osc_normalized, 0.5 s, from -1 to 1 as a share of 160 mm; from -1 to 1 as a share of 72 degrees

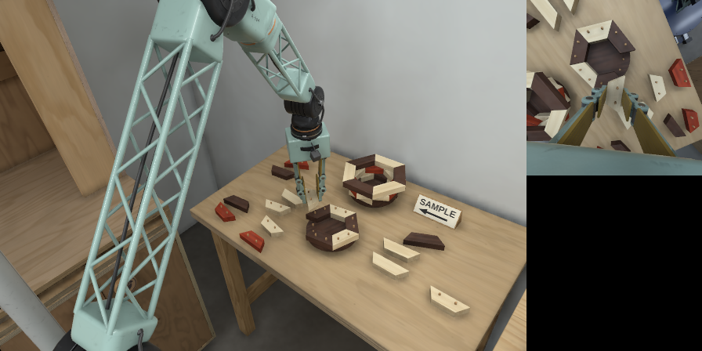R 762 174 120, 2 1 -100, -76 65 -1, 37. Base. Camera 44 -459 927, 52 62 -60, 70 -71 -13

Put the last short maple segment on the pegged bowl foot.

[-0.321, -0.201, -0.105, -0.003, 0.002, -0.118, 0.68, 0.000, 0.000, 0.000]
